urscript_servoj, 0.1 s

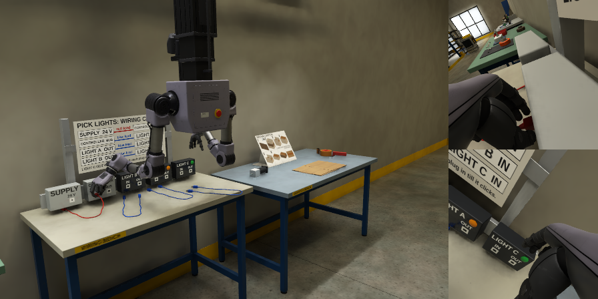R joints -3 0 141 0 -101 0, 385 -270 245, 0 0 -100, 100 0 0, 96, tips 15 -12 123, 26 105 124, 5 106 125, -16 106 122, -40 102 103. L joints 8 0 80 -43 -84 107, 471 391 67, 23 10 -97, 17 -98 -6, 24, tips 15 -28 124, 22 -67 125, 5 -67 125, -11 -39 63, -27 -37 57. Torso joints 605. Base. Camera -1439 1149 677, 72 -66 -19, -68 -73 -3
servoj([-0.0583, -0.0014, 2.4620, -0.0003, -1.7583, -0.0011]) # right
rq_move(0) # right
set_thumb([0.015, -0.012, 0.123]) # right
set_index([0.026, 0.105, 0.124]) # right
set_middle([0.005, 0.106, 0.125]) # right
set_ring([-0.016, 0.106, 0.122]) # right
set_little([-0.040, 0.102, 0.103]) # right
servoj([0.1476, -0.0064, 1.3983, -0.7479, -1.4722, 1.8713]) # left
rq_move(191) # left
set_thumb([0.015, -0.028, 0.124]) # left
set_index([0.022, -0.067, 0.125]) # left
set_middle([0.005, -0.067, 0.125]) # left
set_ring([-0.011, -0.039, 0.063]) # left
set_little([-0.027, -0.037, 0.057]) # left
set_torso([0.605])
set_base([0.000, 0.000, 0.0000])

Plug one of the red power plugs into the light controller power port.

servoj([-0.0586, -0.0024, 2.4623, -0.0009, -1.7585, -0.0018]) # right
servoj([0.1313, -0.0025, 1.4641, -0.7407, -1.5025, 1.8305]) # left
rq_move(162) # left
set_thumb([0.015, -0.022, 0.124]) # left
set_index([0.022, -0.071, 0.125]) # left
set_middle([0.005, -0.071, 0.126]) # left
set_ring([-0.011, -0.041, 0.066]) # left
set_little([-0.027, -0.037, 0.060]) # left
set_base([0.000, 0.000, -0.0004])
